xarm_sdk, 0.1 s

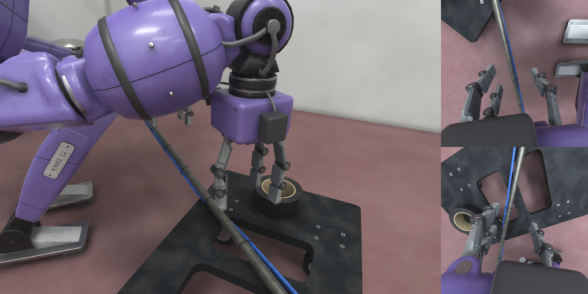R 416 -391 296, 0 -1 -100, -99 -17 0, 74. L 358 -22 294, 1 0 -100, -99 -17 0, 74. Camera 253 -706 555, 31 83 -45, 94 -34 3
right.set_servo_cartesian([416.1, -391.3, 296.3, -179.9, -0.4, -80.3])
right.set_gripper_position(492)
left.set_servo_cartesian([358.1, -21.6, 294.5, -179.7, -0.3, -80.2])
left.set_gripper_position(494)

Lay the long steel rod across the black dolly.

right.set_servo_cartesian([414.1, -389.3, 299.3, -180.2, -0.1, -80.3])
left.set_servo_cartesian([356.1, -18.7, 296.6, -179.9, 0.0, -80.3])
